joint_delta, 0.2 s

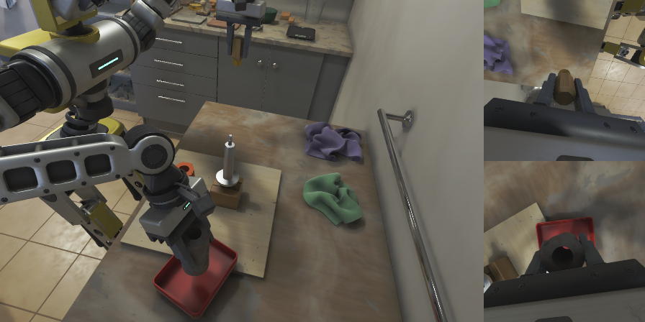R joints 118 64 -116 113 -98 73 60, 475 -301 119, 37 -6 -93, -17 -98 0, 50. L joints 149 35 -124 99 -44 91 140, 386 170 298, 0 0 -100, -100 -2 0, 31. Torso joints 380. Base. Camera 594 -552 572, -17 73 -66, 95 29 8

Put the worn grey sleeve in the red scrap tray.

R479498494503478483518490 L500500500500500500500491 B500500500
